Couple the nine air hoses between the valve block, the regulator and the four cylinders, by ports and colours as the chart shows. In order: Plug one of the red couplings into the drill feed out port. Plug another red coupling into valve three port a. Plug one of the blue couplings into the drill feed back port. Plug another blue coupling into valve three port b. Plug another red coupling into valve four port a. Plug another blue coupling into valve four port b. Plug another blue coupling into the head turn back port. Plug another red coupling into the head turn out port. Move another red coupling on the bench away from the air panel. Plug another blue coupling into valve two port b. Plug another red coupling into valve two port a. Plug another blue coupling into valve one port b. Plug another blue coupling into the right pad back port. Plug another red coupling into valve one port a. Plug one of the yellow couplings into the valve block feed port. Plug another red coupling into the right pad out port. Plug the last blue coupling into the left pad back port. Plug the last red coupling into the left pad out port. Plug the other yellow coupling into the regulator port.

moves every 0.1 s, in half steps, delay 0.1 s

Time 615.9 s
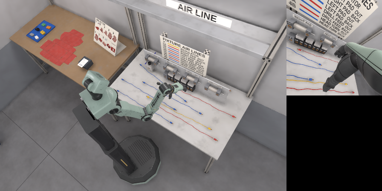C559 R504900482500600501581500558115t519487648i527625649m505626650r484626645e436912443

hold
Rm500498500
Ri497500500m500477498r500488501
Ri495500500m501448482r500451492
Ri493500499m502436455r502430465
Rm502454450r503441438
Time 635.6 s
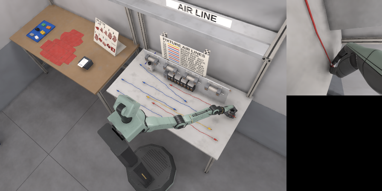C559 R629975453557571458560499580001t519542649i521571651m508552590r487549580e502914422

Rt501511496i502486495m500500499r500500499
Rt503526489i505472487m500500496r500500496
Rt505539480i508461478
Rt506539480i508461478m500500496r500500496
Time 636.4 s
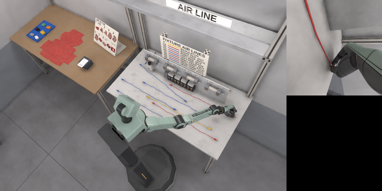C559 R629975453557571458560499580000t517545647i522568650m508553582r487549573e502914421

R500480502t507523491i505474488m500500496r500501497
R500474502t506516494i503481492m500500497r500501497
R500472500m500500497r500501497
R500468500i503481493m500501497r500501497
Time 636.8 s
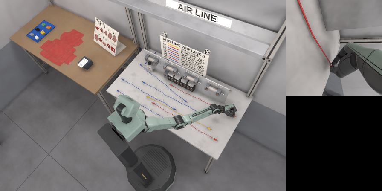C559 R629970453557571458560499580000t519544648i522568650m508553577r486550569e501915421

R500470500
R500482500
hold
hold
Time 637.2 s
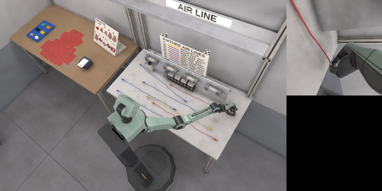C559 R629965453557571458560499580000t520544648i522569650m508554575r486551567e500916421

R500500500
hold
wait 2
R499492492
R497482480500498500500
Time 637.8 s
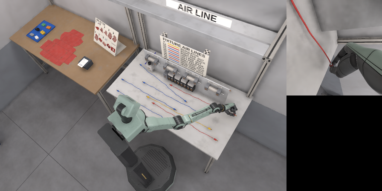C559 R629965453557571458560499580000t520544648i522569650m508554575r486551567e500916421

R493472469
R489462459500496502500
R485454450500496502500t503520493i504479491r500501500
R484450444500496500500t504524491i505475489m500500501
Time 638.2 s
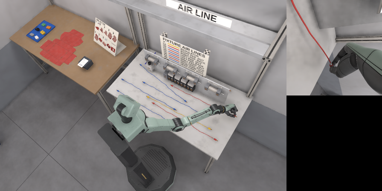C559 R627958446558571460558499582000t520544648i522568650m508554575r486551567e497921415

R482450442t504528489i506471487
R480450443498496500500t504532486i506468485
R477452439498496500500t505536484i507465482
R475452437500496502500t506539481i508461479
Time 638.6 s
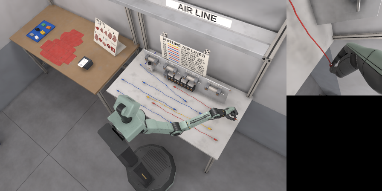C559 R622947433560571462555499584000t520544648i522568650m508554576r486552567e493926409

R473456438500494502500i508461478
R471460438500492500500
R467464437498492500500t505533483i507466480
R464462435498492502500
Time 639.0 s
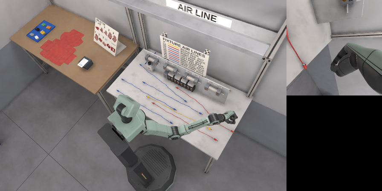C559 R616937420562571465550499587000t520550646i523562648m508554576r486552567e490929401

R509510517500502500500t500497502i499503502m500499514r500497513
Rt500500502i499501502
Ri500500501r500498510
Rt502510497i502489496m500500501r500500501
